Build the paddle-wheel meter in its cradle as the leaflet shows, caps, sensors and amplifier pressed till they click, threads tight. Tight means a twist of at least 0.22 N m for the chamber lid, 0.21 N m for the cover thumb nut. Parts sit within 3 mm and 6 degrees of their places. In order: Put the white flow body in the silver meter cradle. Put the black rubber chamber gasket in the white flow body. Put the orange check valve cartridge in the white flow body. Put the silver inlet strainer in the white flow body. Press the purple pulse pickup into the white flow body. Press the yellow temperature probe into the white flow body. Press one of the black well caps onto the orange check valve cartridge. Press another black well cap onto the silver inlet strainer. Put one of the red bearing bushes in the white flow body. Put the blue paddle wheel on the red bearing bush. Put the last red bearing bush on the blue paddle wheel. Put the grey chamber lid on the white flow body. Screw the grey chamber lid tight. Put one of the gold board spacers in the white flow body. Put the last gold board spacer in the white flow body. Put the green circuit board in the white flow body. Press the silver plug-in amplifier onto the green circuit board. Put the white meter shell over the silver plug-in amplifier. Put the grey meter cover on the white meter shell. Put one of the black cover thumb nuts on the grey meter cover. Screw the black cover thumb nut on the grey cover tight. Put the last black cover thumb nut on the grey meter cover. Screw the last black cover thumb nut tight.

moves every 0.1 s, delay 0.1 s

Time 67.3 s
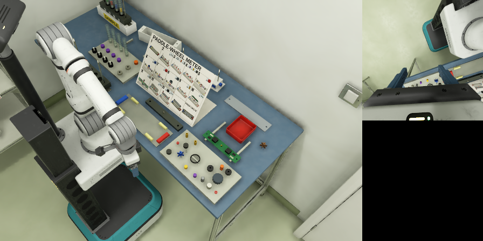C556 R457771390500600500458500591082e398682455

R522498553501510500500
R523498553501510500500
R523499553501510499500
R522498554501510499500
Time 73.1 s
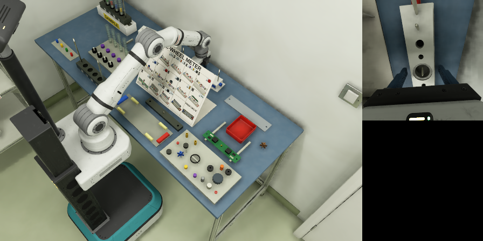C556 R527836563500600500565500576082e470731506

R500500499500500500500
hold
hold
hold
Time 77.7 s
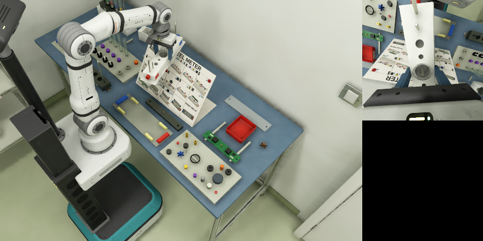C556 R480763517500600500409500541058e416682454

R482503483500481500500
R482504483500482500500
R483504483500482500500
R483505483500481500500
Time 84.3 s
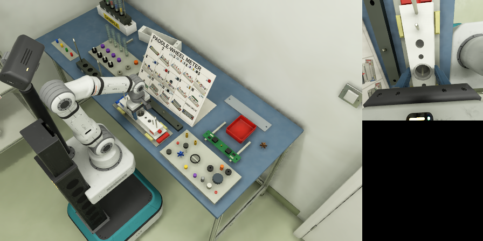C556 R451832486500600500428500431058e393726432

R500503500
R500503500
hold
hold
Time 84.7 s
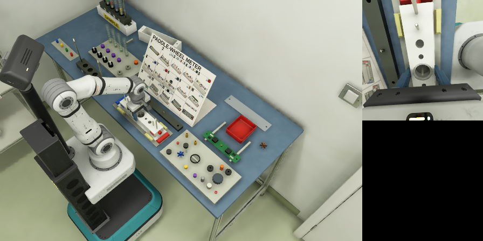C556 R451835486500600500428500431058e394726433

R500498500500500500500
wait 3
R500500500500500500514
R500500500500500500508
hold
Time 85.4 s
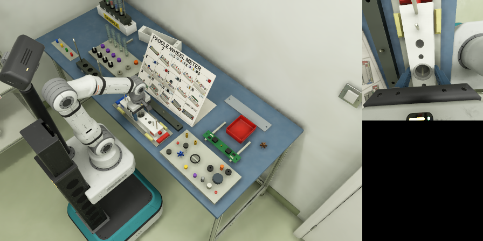C556 R451835486499600500428499431059e394725433

hold
hold
hold
R500493500
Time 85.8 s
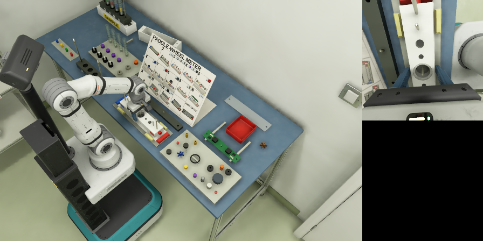C556 R451835486499600500428499431066e394725433

R500486500
R502477498
R507472493
R519475482
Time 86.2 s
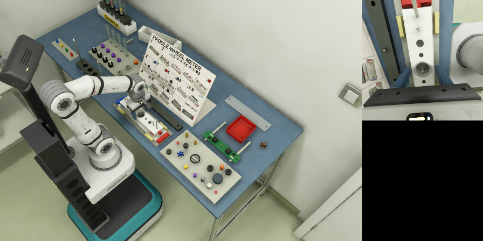C556 R451829486499600500428500431066e391726431

R531483472500500500493
R539491465
R541495463
R542498462
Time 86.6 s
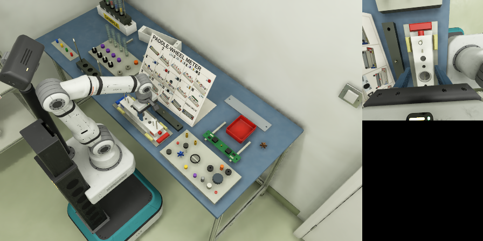C556 R462822476499600501428500431059e388726435

R542501462
R542502462
R541503463
R541505463
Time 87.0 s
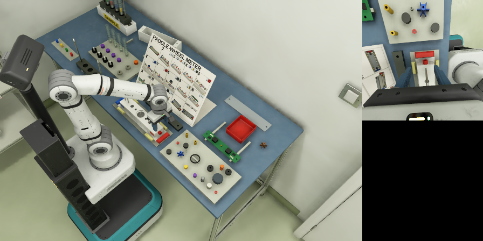C556 R479821461499600501428500431059e397724443

R541507462
R541508462
R541509463
R541511464
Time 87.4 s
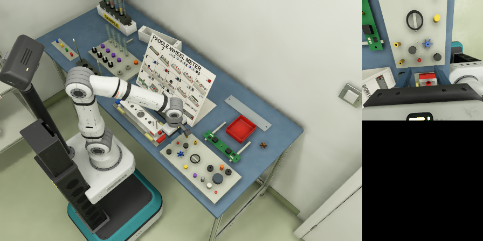C556 R496823446499600501428500431059e413724445

R540513464
R535515469
R528516475
R518514484
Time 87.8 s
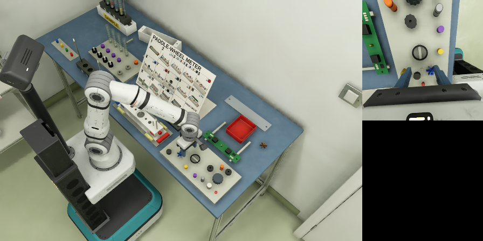C556 R512828432499600501428500431059e430727442

R509511491
R504507497
R502505499
R501502500499500500500
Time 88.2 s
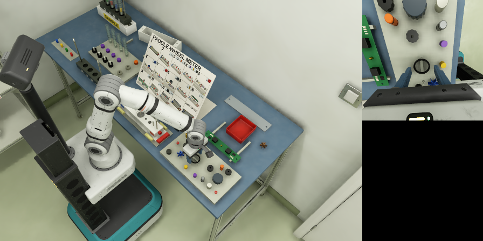C556 R517833428499600501428500431059e437729440

hold
hold
hold
hold
R500503500
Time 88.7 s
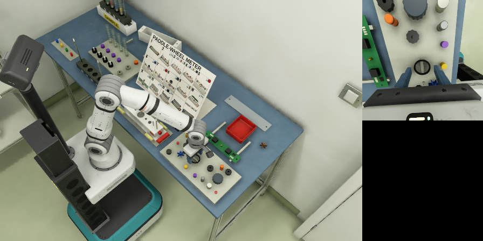C556 R517833428499600500428499431059e438729440

R501505499
R501506499
R501504500
hold
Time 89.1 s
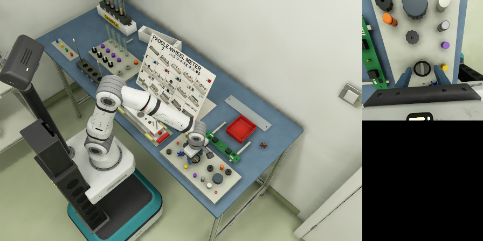C556 R517835427499600500428499431059e439729440

hold
R500500500500500500484
hold
hold
hold
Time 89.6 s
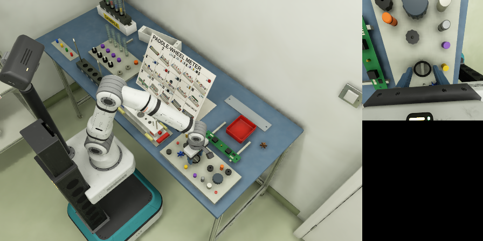C556 R518835428499600500428499431050e439729440

hold
hold
R500500500500500500496
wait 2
R499493500
R498485502
R491474508
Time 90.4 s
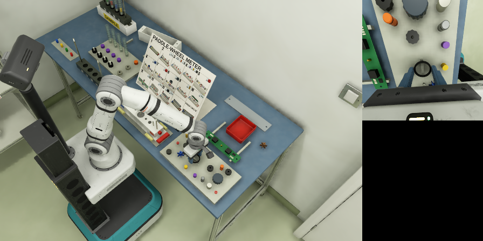C556 R517834428499600500428499431046e439729440

R482468516
R473465524
R468467529
R465470531
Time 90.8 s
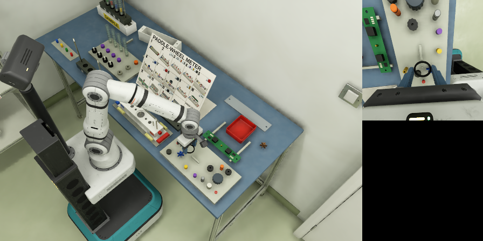C556 R509821435500600499428500431046e427726443

R463473532
R462476534
R462478535
R461481535501500500500
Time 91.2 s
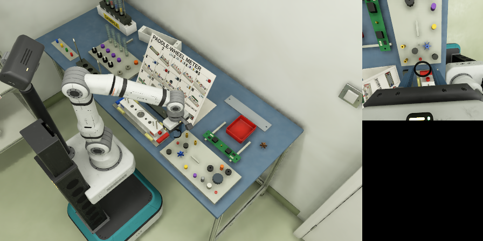C556 R494810448500600499428499431046e408724445

R460483536
R460487537
R459491537
R459496537
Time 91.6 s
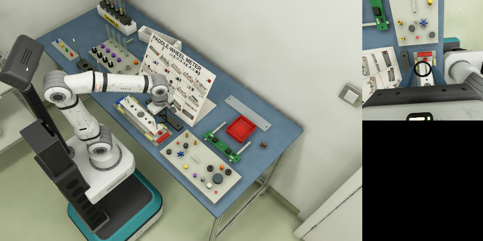C556 R478804463501600499428500431046e391725442

R459501538
R460510537
R462520535
R468532530
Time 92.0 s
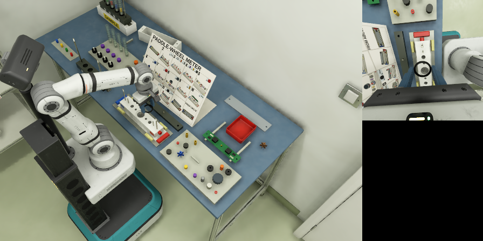C556 R461806478501600499428500431046e383728432

R475540524
R484543516
R491539509
R496529504
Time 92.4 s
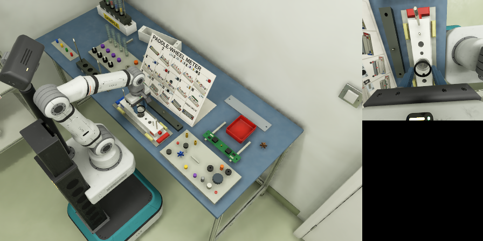C556 R452821486500600499428500431046e388727428

R499518502
R500510500
R500506500
hold
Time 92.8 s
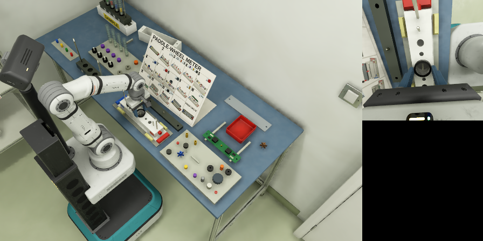C556 R451829486500600500428500431046e391726430

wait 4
R500501500
R500503500
R500506500
R500506500
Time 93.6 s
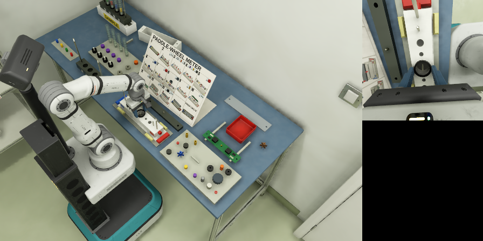C556 R451829486500600500428500431046e392726431

hold
hold
hold
R500500500500500500514
R500500500500500500508
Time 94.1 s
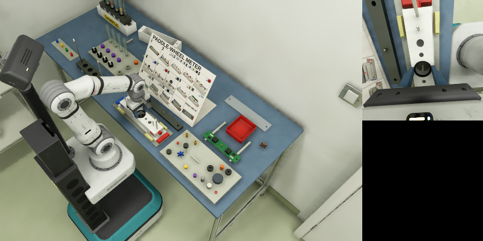C556 R451831487500600500428500431046e392726431

hold
hold
hold
hold
hold
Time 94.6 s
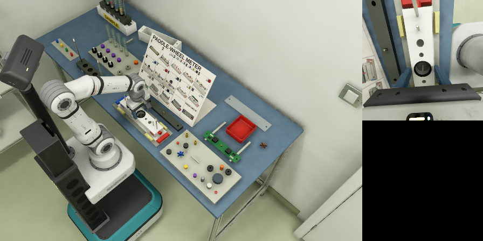C556 R451831487500600500428500431060e392726431

R500500500500500500505
R500500501500500500505
hold
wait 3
R500492500
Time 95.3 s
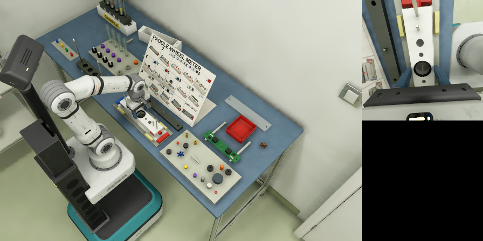C556 R451831487500600500428500431058e392726431

R501482499
R505468495
R511459491500500500475
R520457485
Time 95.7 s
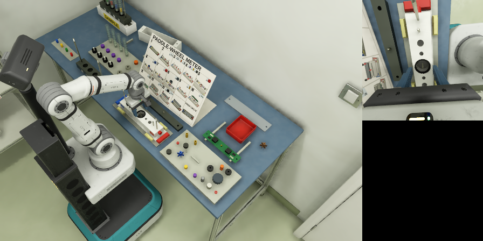C556 R452824486500600500428500431053e389727429

R528461478
R536470473
R540477470
R543484468
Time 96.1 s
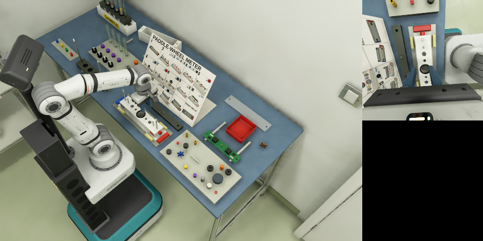C556 R462808478500600501428500431029e385727432

R544489467
R545495466
R545498466
R545501466
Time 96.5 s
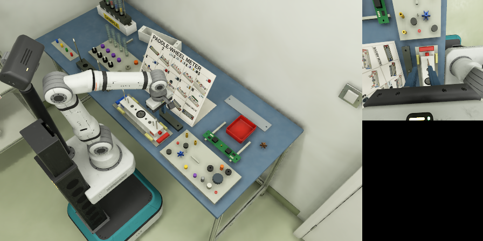C556 R480803465500600501428500431028e392725441

R546503466
R546505466
R545507466
R544510466
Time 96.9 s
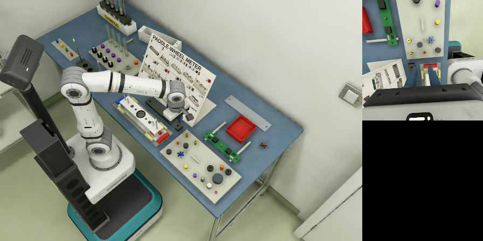C556 R499803451500600501428500431028e409724445

R545512467
R545513467
R544514467
R544516467
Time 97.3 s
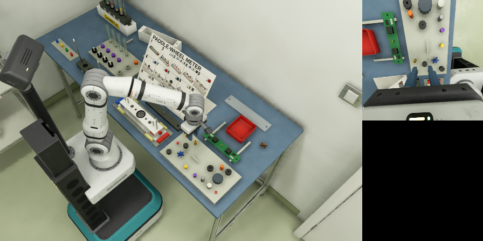C556 R517807438500600501428500431028e427726444

R544519468
R543521469
R540523470
R535524474
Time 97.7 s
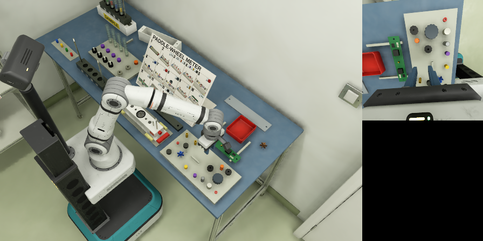C556 R535814425500600501428500431028e446732439

R528525480
R518520487
R509514493
R503508498
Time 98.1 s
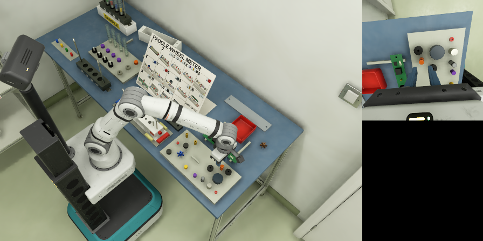C556 R546823417500600501428500431028e459739434

R501505500
hold
R500501500
hold
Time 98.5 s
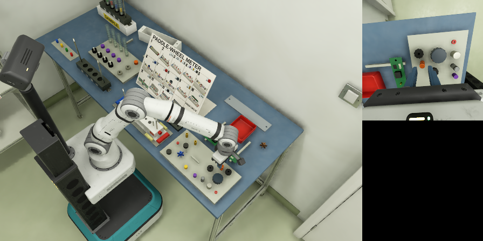C556 R547826416500600500428500431028e460740434

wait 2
R501504500
R501508500
R501512500
R500513500
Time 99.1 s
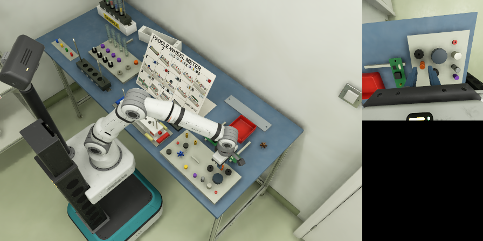C556 R548827416500600500428500431028e461740434

R500510500
R500506500
hold
hold
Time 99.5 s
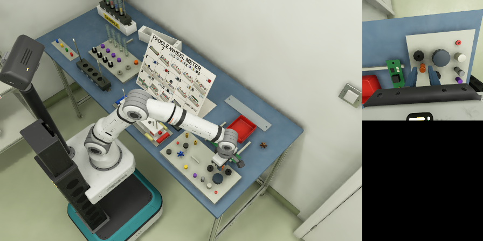C556 R548831416500600500428500431028e462741433

R500500500500500500484
hold
hold
hold
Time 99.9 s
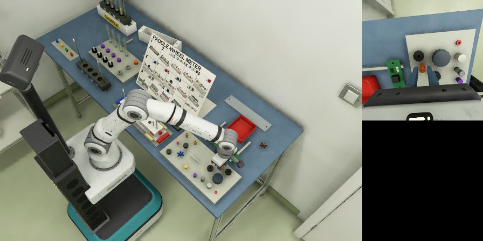C556 R548832416500600500428500431019e462741433

hold
hold
R499493501500500500496
R497485502
R487475509
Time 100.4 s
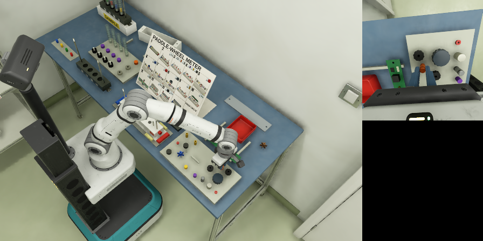C556 R547830416500600500428500431015e462741433

R475470517
R465467525
R461469527
R459472529
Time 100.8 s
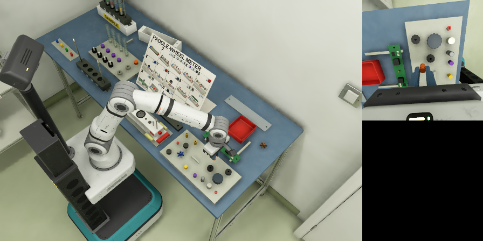C556 R537818424501600500428501431015e451734437

R458474530
R457475530
R457477530
R456479531
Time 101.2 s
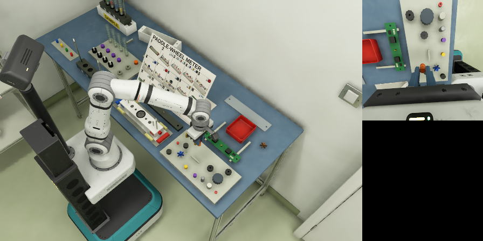C556 R519807436501600500428500431015e431727443

R455480532
R455482532
R454484532
R454486533
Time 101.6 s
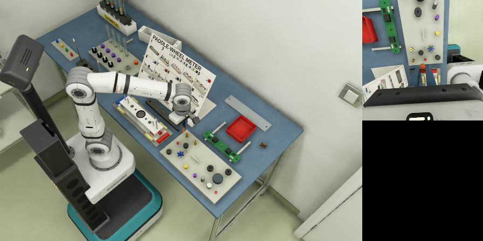C556 R501800448501600500428500431015e411724445

R453489533
R453493533
R453498533
R455507533
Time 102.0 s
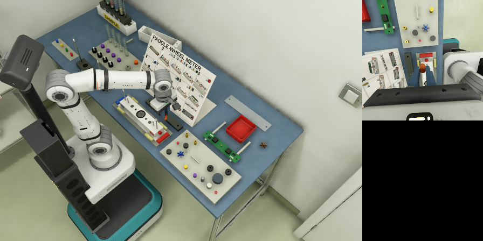C556 R481796462501600500428500431015e393725443

R457517532
R466531526
R476542518
R487547510
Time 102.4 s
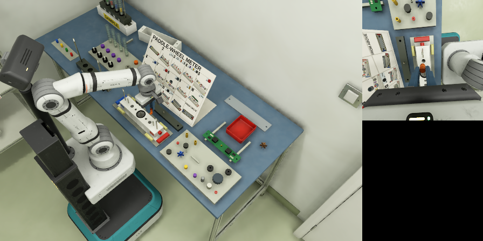C556 R465805473500600500428500431015e383727434

R495544504
R499532501
R500519501
R500510500
